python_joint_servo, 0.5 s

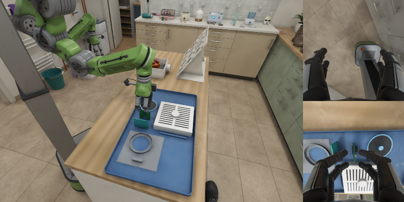R joints 62 -30 73 69 121 147 24, 248 -510 86, 0 0 -100, 82 57 0, 26, tips 19 -21 146, 18 21 146, -18 20 146, -18 -21 146. L joints 14 -32 54 92 64 -152 140, 373 267 56, 0 0 -100, 0 -100 0, 126, tips 18 74 147, 18 -74 147, -18 -74 147, -18 74 147. Torso joints 794. Base. Camera -90 -942 581, 51 58 -64, 76 -65 1
right.servo_j([1.077, -0.519, 1.277, 1.199, 2.105, 2.564, 0.417])
right.gripper.move(0.026)
right.move_thumb(0.019, -0.021, 0.146)
right.move_index(0.018, 0.021, 0.146)
right.move_middle(-0.018, 0.020, 0.146)
right.move_ring(-0.018, -0.021, 0.146)
left.servo_j([0.236, -0.557, 0.941, 1.612, 1.110, -2.655, 2.445])
left.gripper.move(0.126)
left.move_thumb(0.018, 0.074, 0.147)
left.move_index(0.018, -0.074, 0.147)
left.move_middle(-0.018, -0.074, 0.147)
left.move_ring(-0.018, 0.074, 0.147)
torso.move(0.794)
base.move(0.000, 0.000, 0.000)

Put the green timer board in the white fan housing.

right.servo_j([1.073, -0.485, 1.198, 1.219, 2.143, 2.512, 0.469])
right.gripper.move(0.020)
right.move_thumb(0.019, -0.016, 0.145)
right.move_index(0.018, 0.015, 0.144)
right.move_middle(-0.018, 0.013, 0.144)
right.move_ring(-0.018, -0.013, 0.144)
